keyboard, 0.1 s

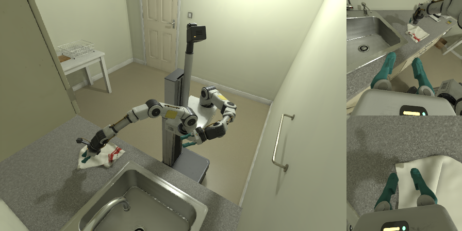R -487 868 611, -65 72 -22, -32 0 95, 28. L 82 724 628, -93 35 -14, -16 -4 99, 36. Camera 1837, 2 65 76, 100 -3 0

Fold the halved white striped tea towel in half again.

R> a1 f5 s6 q1
